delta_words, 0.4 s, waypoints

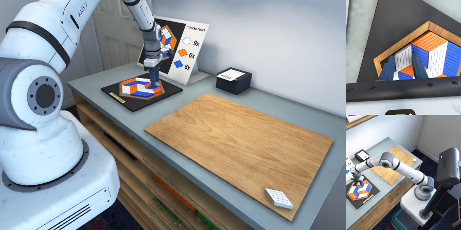R -92 427 948, 0 100 0, -31 0 -95, 33. Base. Camera 466, -1 54 84, 100 2 0

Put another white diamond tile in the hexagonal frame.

R down 1 open 15 B500500500
